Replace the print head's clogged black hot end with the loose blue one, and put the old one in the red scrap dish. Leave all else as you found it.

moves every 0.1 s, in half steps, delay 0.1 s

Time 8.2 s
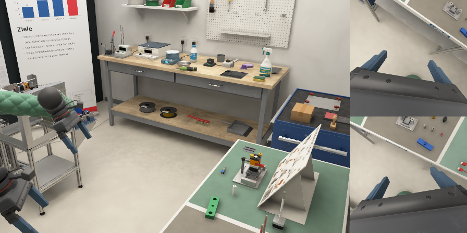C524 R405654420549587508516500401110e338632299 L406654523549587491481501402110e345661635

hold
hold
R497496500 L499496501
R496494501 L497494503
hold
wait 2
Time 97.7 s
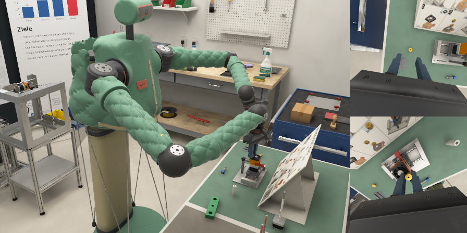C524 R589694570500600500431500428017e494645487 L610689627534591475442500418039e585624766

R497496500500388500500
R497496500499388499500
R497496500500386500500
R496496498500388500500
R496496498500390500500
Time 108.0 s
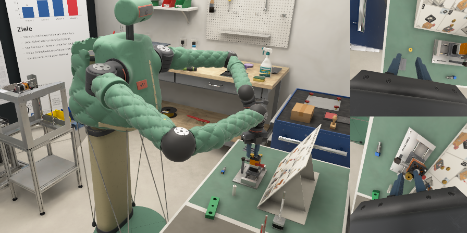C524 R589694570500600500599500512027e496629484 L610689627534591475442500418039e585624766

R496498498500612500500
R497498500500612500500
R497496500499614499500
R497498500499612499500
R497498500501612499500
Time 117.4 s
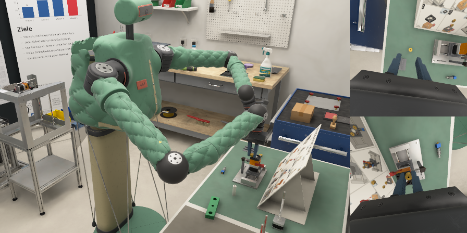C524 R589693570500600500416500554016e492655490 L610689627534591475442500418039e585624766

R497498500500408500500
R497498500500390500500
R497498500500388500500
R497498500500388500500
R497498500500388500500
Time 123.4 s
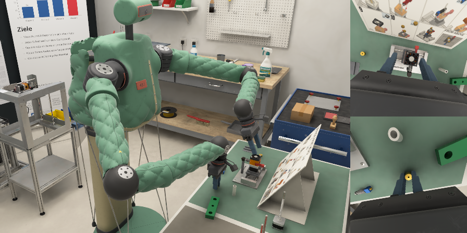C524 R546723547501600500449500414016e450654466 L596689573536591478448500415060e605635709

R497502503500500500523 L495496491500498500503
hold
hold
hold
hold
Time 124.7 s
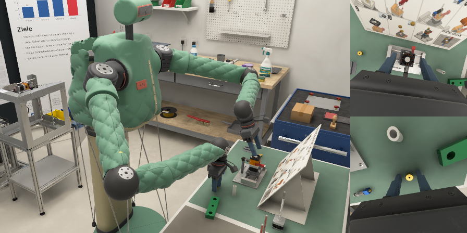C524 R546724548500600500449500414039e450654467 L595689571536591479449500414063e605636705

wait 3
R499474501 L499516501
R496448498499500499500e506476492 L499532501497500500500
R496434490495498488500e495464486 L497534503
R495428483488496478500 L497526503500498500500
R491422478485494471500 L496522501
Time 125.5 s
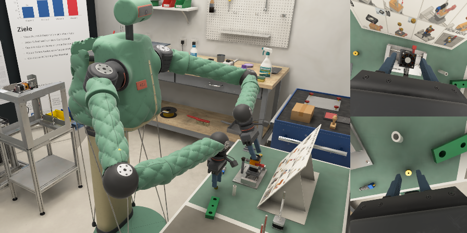C524 R546715547504600498449500414039e449650464 L595694571536591478449499414063e605639706

R490418474482492468500 L497518500
R492418473482492468500 L499510501
R494426476485494471500
R495442483488496478500
R496460490491498487500e488482492
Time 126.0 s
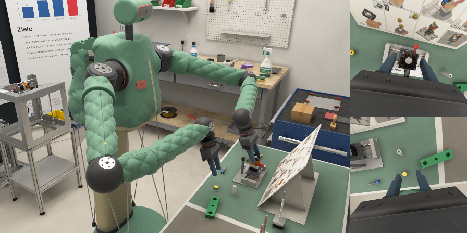C524 R544694540532593485455501411039e438640459 L595699571536591479450500414063e604641705

R499480496495498494500
R499492501
hold
L499496501499500499495
hold
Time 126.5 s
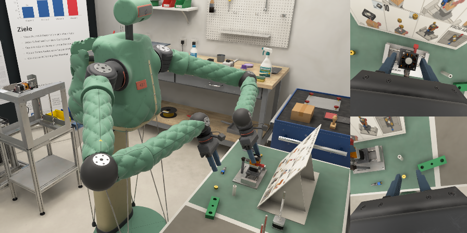C524 R543689538538591481457500410039e436638457 L595699571536591479450500414063e604641705

hold
L499498501500500500495
hold
L499498501500500500495
hold
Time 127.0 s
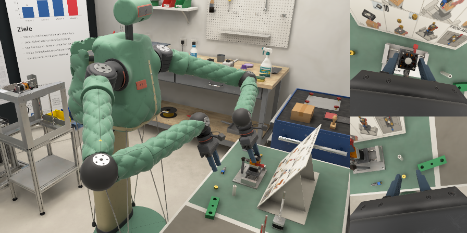C524 R543689538538591481457500410039e436638457 L595699571537590478450500414053e604641705

L498496504500500500495
hold
L499498501500500500495
L499498501
hold
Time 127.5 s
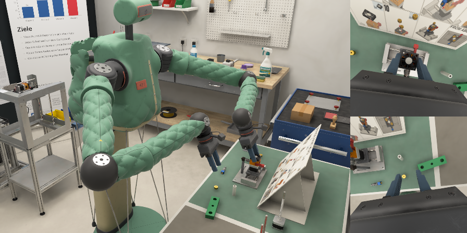C524 R543689538538591481457500410039e436638457 L595698571537590479450500414042e604641705

hold
L499498501500500500495
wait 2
L499480501500500500504
L499464501
L500452503
L498454504e507476499
L502454514
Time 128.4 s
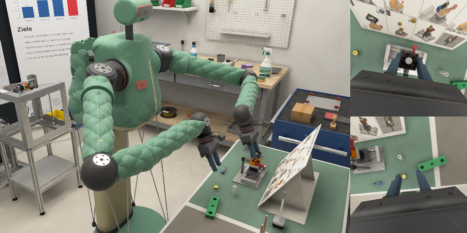C524 R543689538538591481457500410039e436638457 L595693571537591479450500414041e605639705

R501498504 L507458529500502500500
R515500519500502500500 L515478562500504500500
R532500536 L526496592500504500500
R551502557500504500500 L531506612499506501500e477488618
R566506570 L532508616499506501500e471480620
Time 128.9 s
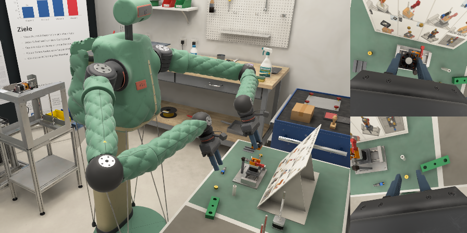C524 R547690541538591481456500410039e442639459 L598686583537590478448500415041e604633719

R571508576499504499500 L532506616500506500500
R570506575499506499497e610524551 L531506612500506500500
R568506573500506500500e609518556 L529506611500504500500
R570506572500504500500e604516560 L528504606501504499500
R567506572501504499500 L522504585501504499500
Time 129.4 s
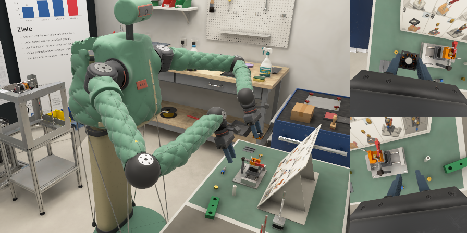C524 R566692561537591479452500412036e470646471 L607688614535590475443499418041e593627753

R564506569501504499500 L512502559
R550504552500504500500 L504498529500502500500
R532502533 L500496506
R515500514500502497500
R501498504
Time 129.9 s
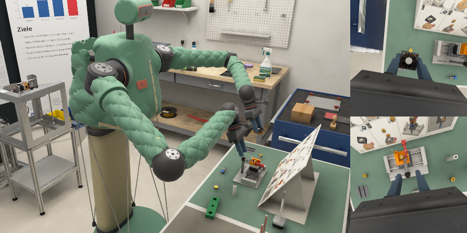C524 R581694577536591478449499414036e489650485 L611689628534590474441500419041e585624766

hold
hold
hold
hold
hold
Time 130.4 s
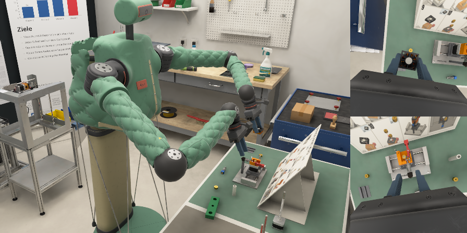C524 R582694577537590478448500414036e490650486 L611689627535590475441500419041e585624766

hold
R497496497 L497496497
R496496496 L496496496
L496496496
R496498498
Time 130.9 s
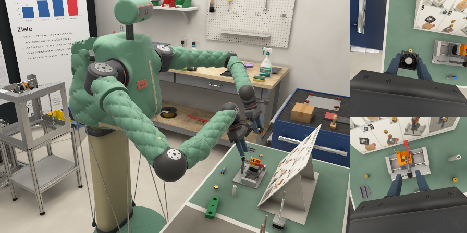C524 R582694577537590478448500414036e490650486 L611689627534590475441500419041e585624766

hold
hold
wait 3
R494516500
R494534500501498501500
R494536500
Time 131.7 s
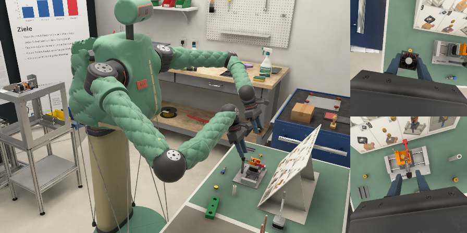C524 R581697577536591478448500414036e489651485 L611689627534590475441500419041e585624766

R496526498500500500500
R497514500
R497502500
hold
R497496500500500500495
hold
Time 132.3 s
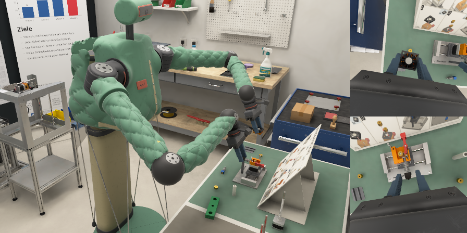C524 R581702577536591478449500414036e488654486 L611689627534590475441500419041e585624766

R497498500
R497498500500500500495
hold
R497496500500500500495
hold
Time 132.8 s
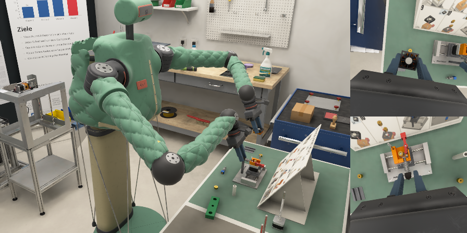C524 R581702577536591478449500414026e488654486 L611689627534590475441500419041e585624766

R497498500500500500495
hold
R497498500500500500495
hold
R497496497500500497495
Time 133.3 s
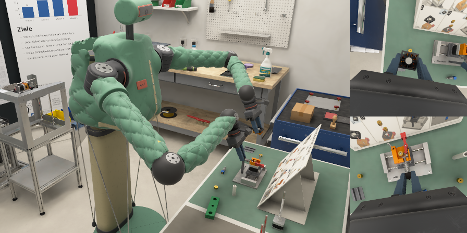C524 R581702577536591478449500414014e488654486 L611689627534590475441500419041e585624766

hold
R497498500500500500500
hold
R497496500e507494502
hold
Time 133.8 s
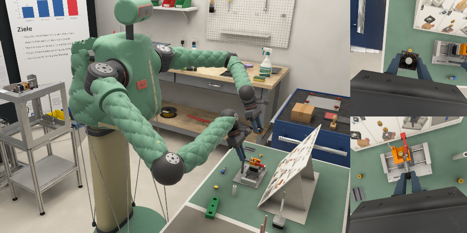C524 R581702577536591478449500414014e488654486 L611689627534590475441500419041e585624766

hold
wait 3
R499498501
hold
hold
R497496500
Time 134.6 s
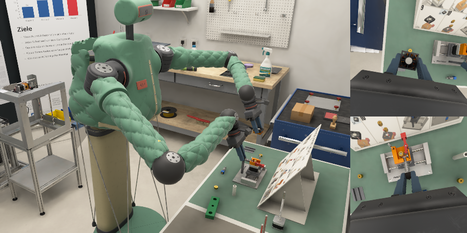C524 R581702577536591478449500414014e489653486 L611689627534590475441500419041e585624766

hold
R497494500
R497488500
R497478500
R497470500
R496460498
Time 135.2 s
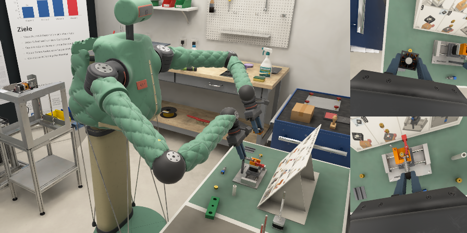C524 R581699577536591478449500414014e489652486 L611689627534590475441500419041e585624766

R496440498
R495426497
R490436482
R479464462
R467488433e446486457
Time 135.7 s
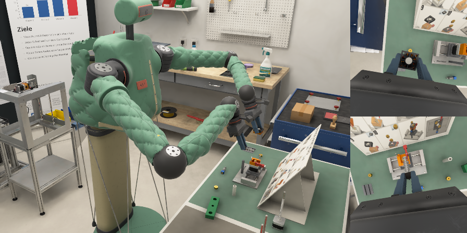C524 R580685574536591478449500414014e490646484 L611689627534590475441500419041e585624766

R454504410500502500500e421488445
R448512397e405492442
R448512397e401494446
R449512398e399492451
R448512397e399488456
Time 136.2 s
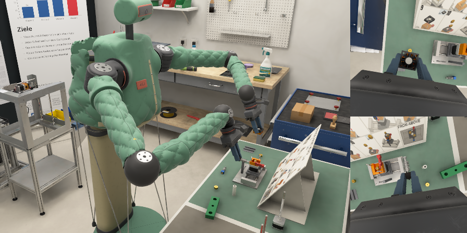C524 R568687549536591478448500414014e467642469 L611689627535590475441500419041e585624766

R448512397500502500500e397486460
R446514392e393484464
R448512397
R446512395
R446512395500502500500
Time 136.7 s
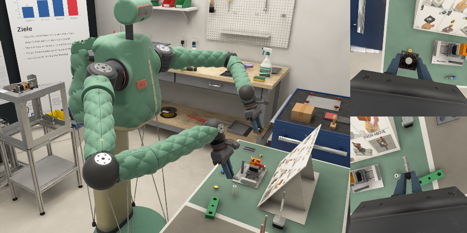C524 R554691521536591478447500415014e437638458 L611689627534590475441500419041e585624766

R449512395e406478485
R448514394e407474489
R448512394e408478494
R446512395e415478498
R448512394e422476500
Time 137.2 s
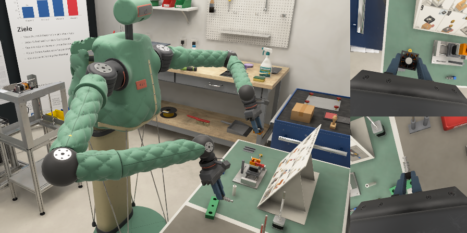C524 R541695493536591478447500415014e409632454 L611689627534590475441500419041e585624766

R449512392500502500500
R455512393
R469510391
R485508387499502499500
R509506387
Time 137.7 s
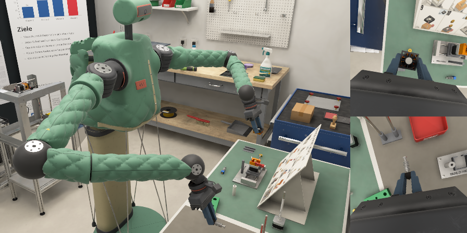C524 R530699464535591478446500416014e389626455 L611689626535590475441500419041e585624766

R530504390e536502495
R552500397
R565496407497502500500
R573496413
R571494420
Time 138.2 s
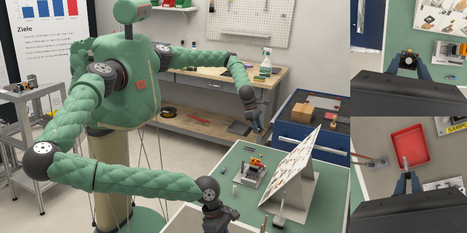C524 R542701435535591477445500417014e396626454 L611689626534590475441500419041e585624766

R557494435
R541494456e561508499
R520494480
R507492496
hold
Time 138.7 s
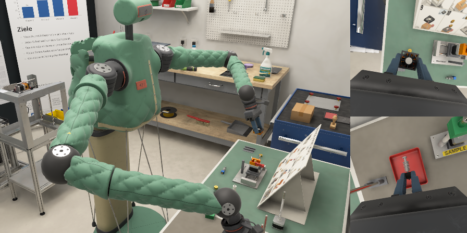C524 R553701422535591476445500417014e409629453 L611689626534590475441500419041e585624766

hold
hold
hold
hold
hold
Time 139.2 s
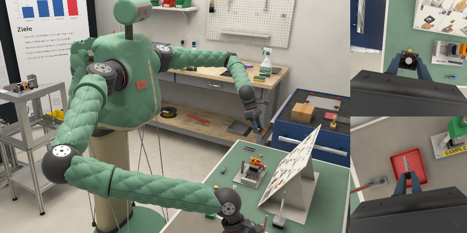C524 R553701422535591476445500417014e410629453 L611689626534590475441500419041e585624766

R500496503
R501496504
hold
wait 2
R498520504
R500546506
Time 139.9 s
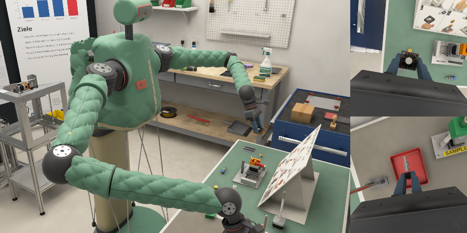C524 R554701422535591476445500417014e410629453 L611689626535590475441500419041e585624766

R500566506
R501570504
R500562506
R500542503500500500500
R497526503
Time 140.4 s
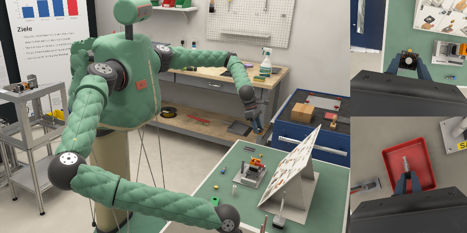C524 R554718423535591476445500417014e413635455 L611689626534590475441500419041e585624766

R498516504
hold
R499500501
hold
hold
R500496503500500500516
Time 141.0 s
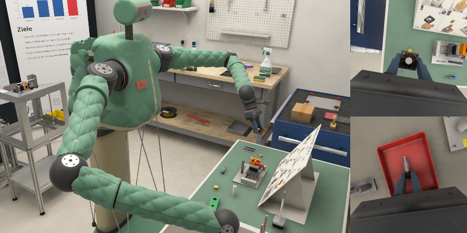C524 R554722423535591477445500417014e414637455 L611689626535590475441500419041e585624766

hold
R499496501
hold
R499492501
R499470501e511490498
R499446501500498500500e507480496
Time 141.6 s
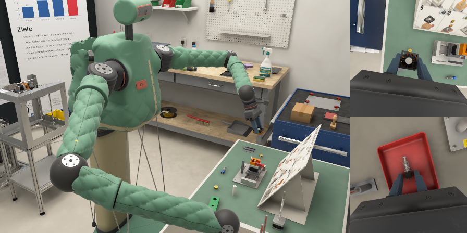C524 R554721423535591477445500417030e414637455 L611689626535590475441500419041e585624766

R497428505500492503500
R489426515500484506500
R471446534501478507500
R450472555501476507500
R432492574500472508500
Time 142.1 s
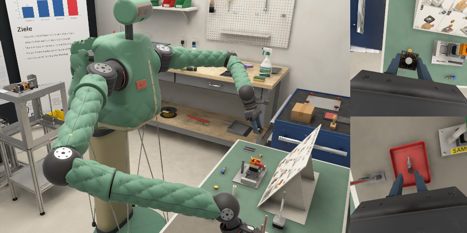C524 R551706427534592480454498411030e409630454 L611689626534590475441500419041e585624766

R423498588500470508500
R424498598500468508500e449486503
R432498601502466509500e459482502
R446498610502464509500
R463500614501464507500
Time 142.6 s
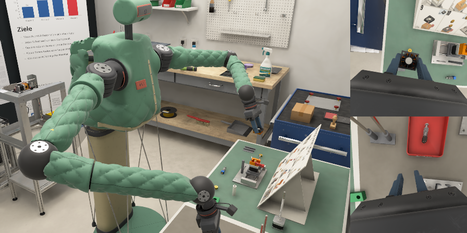C524 R533705450532594489480495402030e392625454 L611689626535590475441500419041e585624766

R483500622501464507500
R500500620503466506500
R517500621503466506500
R526500619503466506500e567518494
R532498619504468504500
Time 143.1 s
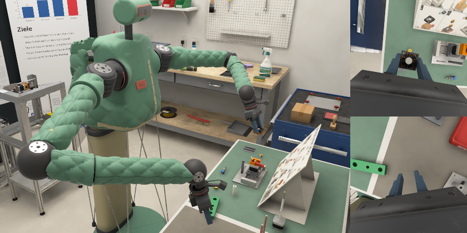C524 R530706481528596499513496401030e393627454 L611689626535590475441500419041e585624766

R533496621503468503500
R530498615503468503500
R532498616503468500500e586524503
R530498615503468500500e589524506
R530498615503468500500e592524509
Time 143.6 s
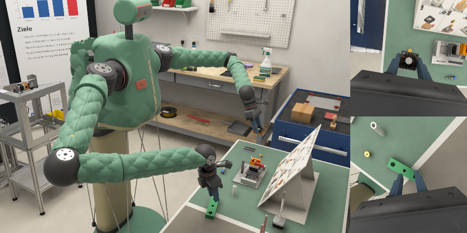C524 R539706512524597509542498409030e412632454 L611689626534590475441500419041e585624766

R532498616504468499500e596526514
R530498615504468499500e597526518
R530498615504468499500e598528522
R531496612506470497500e596526527
R529498614506470497500e597526531
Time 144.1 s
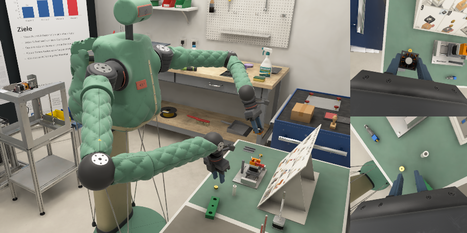C524 R548706543520596519567501426030e436638458 L611689627534590475441500419041e585624766

R529498614504470496500e594528534
R529498611504470496500e596524538
R526498598504472496503
R517504570504478496500
R507516544504484496509
